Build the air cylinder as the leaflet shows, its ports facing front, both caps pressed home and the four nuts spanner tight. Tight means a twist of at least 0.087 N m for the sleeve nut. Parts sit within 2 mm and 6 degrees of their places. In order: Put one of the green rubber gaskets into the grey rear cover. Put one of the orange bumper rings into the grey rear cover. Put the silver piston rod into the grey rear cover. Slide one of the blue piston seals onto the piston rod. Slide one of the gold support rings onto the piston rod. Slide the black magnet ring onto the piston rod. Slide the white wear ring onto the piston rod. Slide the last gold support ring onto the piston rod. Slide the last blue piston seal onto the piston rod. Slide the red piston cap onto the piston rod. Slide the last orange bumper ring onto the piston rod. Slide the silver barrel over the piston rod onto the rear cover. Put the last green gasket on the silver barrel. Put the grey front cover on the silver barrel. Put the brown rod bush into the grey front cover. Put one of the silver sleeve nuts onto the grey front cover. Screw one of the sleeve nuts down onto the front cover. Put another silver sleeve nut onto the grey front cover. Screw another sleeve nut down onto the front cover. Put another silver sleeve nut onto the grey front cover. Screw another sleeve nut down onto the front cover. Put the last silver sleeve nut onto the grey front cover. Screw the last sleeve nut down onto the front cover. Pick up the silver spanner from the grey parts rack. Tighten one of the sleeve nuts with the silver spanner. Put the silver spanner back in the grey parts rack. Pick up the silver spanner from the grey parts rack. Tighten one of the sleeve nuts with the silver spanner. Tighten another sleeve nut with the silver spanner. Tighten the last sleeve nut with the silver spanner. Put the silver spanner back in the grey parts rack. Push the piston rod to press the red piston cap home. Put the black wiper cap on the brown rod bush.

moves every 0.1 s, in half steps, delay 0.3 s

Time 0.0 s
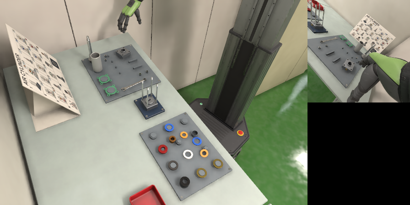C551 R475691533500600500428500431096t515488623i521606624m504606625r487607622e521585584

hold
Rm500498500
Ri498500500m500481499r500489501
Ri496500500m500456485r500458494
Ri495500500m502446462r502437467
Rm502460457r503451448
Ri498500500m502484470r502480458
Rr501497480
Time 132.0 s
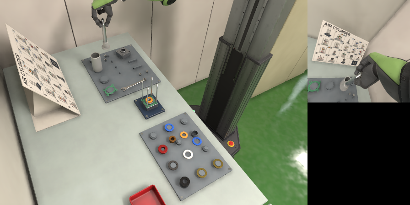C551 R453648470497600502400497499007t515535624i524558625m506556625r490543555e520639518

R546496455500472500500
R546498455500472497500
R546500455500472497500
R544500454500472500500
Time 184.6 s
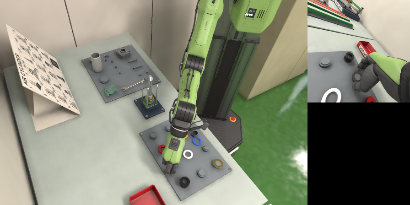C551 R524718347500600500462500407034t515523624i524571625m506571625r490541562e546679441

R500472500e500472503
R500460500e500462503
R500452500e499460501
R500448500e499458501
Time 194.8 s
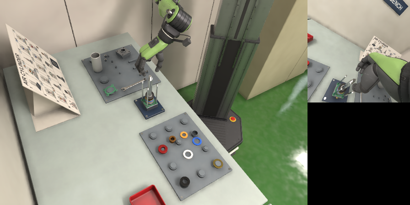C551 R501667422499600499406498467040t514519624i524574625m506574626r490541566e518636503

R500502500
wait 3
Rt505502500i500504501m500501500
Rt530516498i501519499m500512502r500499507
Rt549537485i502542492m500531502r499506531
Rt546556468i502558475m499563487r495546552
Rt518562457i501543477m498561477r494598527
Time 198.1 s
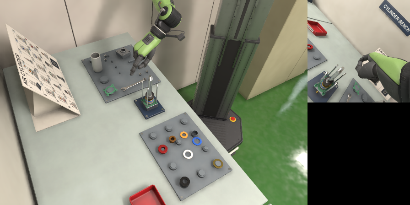C551 R491672434480598500428486432000t533578595i528610622m505540564r490538559e502615522

R493528507503462494500
R494528500498466490500
R498524493492470485500
R498522490488474484500
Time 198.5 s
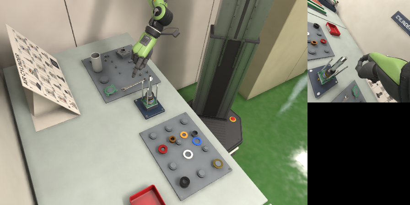C551 R489677437478598499453489412000t533578595i528610622m505540564r490538559e494599524

R495518490486476482500
R494516495486478482500
R492512500486478482500
R490510505486478482500
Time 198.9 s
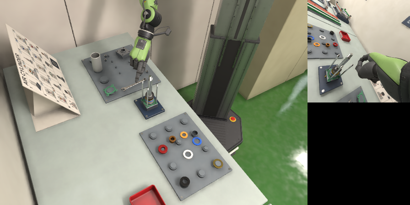C551 R488683436489599490471487405000t533578595i528610622m505540564r490538559e492595523

R489506509485478484500
R491500513485478484500
R494494516485478484500
R501492520483478482500
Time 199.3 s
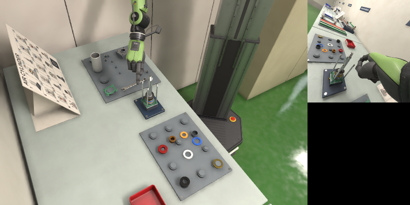C551 R487685436504598479485480403000t533578595i528610622m505540564r490538559e492595523

R513492525482480481500
R524498524478486480500
R536506519476494479500
R540510512478502483500
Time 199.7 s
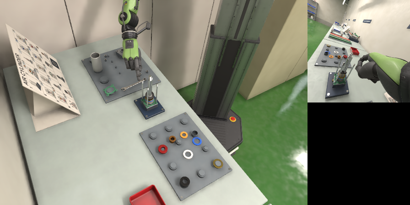C551 R487684439520593470497470405000t533578595i528610622m505540564r490538559e493596524

R533510502482504487500
R520508499490504491500
hold
R501500499
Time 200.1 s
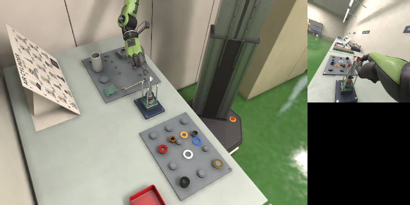C551 R494685442533584457496456411000t533578595i528610622m505540564r490538559e500606529

hold
hold
R500504500
R500516500e501516501
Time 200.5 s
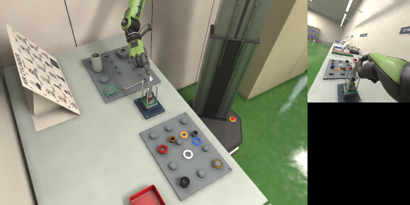C551 R496685441535582454493453412000t533578595i528610622m505540564r490538559e501607529

R500534500e501532501
R500548500e504548501
R499556499e506556503
R500560497e509558502
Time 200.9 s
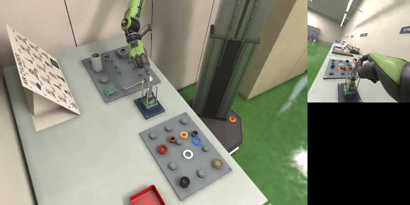C551 R496688441534582454493453412000t533578595i528610622m505540564r490538559e501611529

R501556499e506554503
R501552499500498500500e503548500
R500544497e497542497
R500530497e493530496
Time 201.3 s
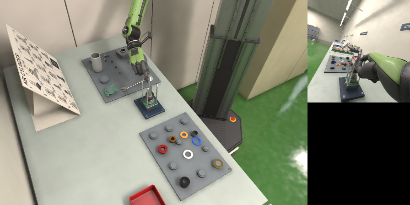C551 R496698442533582453492453412000t533578595i528610622m505540564r490538559e502619530

Re494512497
hold
R501498501
hold
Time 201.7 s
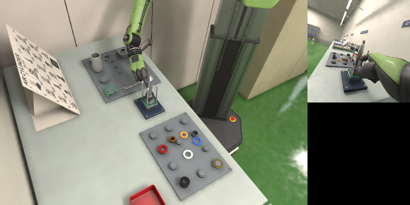C551 R496707441534582453493453412000t533578595i528610622m505540564r490538559e501629529

hold
R500500497
R501500496
R503500494
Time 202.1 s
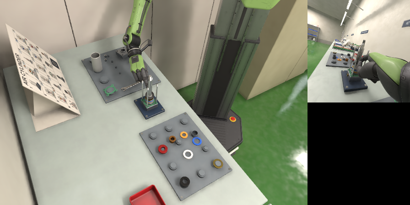C551 R496707441534582453493453412000t533578595i528610622m505540564r490538559e501628530

R501500493499502499500
R501500493
R501498496
hold
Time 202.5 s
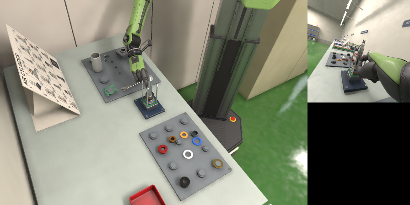C551 R496707441534582453493453412000t533578595i528610622m505540564r490538559e501629529

hold
hold
hold
R501502499500502500500
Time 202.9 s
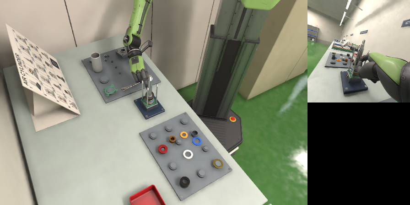C551 R496706440534581453492452412000t533578595i528610622m505540564r490538559e501629529

R504504498500504500500
R507506498
R506506500500504500500
R501506501
R500506503501504499500
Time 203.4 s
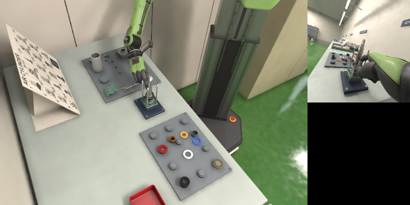C551 R497707439533581452490452413000t533578595i528609622m505540564r490538559e502630530

R500506503
R500506506503502500500i501500500
R500506506501502501500
R500506506501502501500
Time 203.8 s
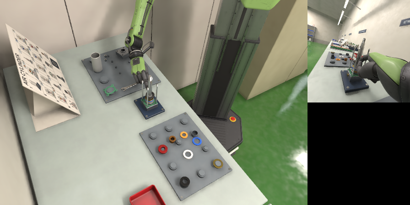C551 R497709440533581452488453413000t533578595i529610621m505540564r490538559e503632530

Ri500499500
hold
Ri499498500
Ri499498501
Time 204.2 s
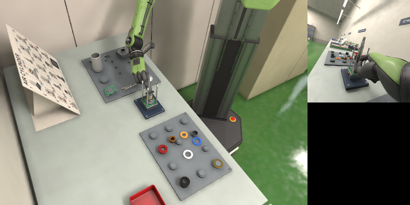C551 R497710441532582452487453413000t533578595i530611621m505540564r490538559e504632530

hold
Ri499497501
Ri499497501
Ri499497501
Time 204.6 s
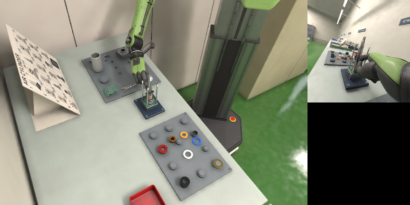C551 R497710441532582452487453412000t533578595i529611621m505540564r490538559e504632530

hold
R500498500i500497501
R500496500
Ri500497502
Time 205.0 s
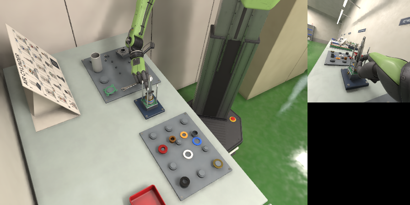C551 R497710441532582452487453412000t533578595i529611621m505540564r490538559e504632530

R500496500500498500500i499497501
Ri499500500
Ri500501499
R500500500i501502499
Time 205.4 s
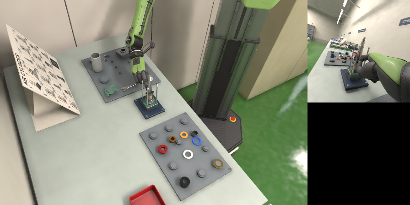C551 R497709441532582452488453412000t533578595i529608622m505540564r490538559e504631530

hold
Ri500501500
hold
hold
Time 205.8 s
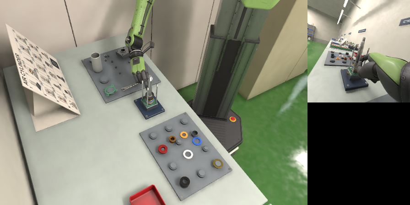C551 R497709441532582452488453412000t533578595i529609621m505540564r490538559e503631530

R499498501500498500500
R497498503501496501500
R495496506501496501500
R492494509501494501500
R492492512501494501500
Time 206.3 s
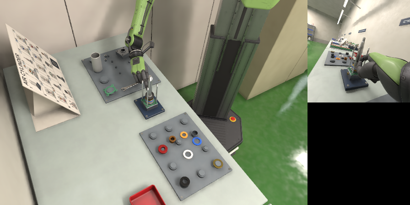C551 R496709441532582452489453412000t533578595i529610621m505540564r490538559e503630530

R495494509501496501500
R497496506501498501500
hold
hold
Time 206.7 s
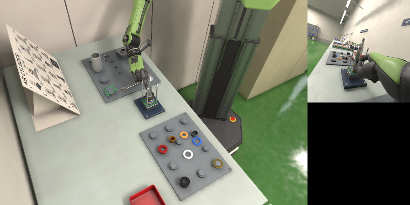C551 R495708443534583455493454411000t533578595i529610621m505540564r490538559e501628530

hold
R500494500e500496500
R500482500e500482500
R500464500e500466500
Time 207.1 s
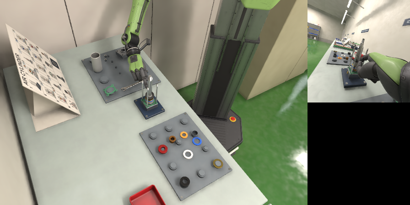C551 R495707443534583456494455411000t533578595i529610621m505540564r490538559e500627530

R503450500e499454499
R503442500e494446497
R501442501e494446497
R500446503e497450497
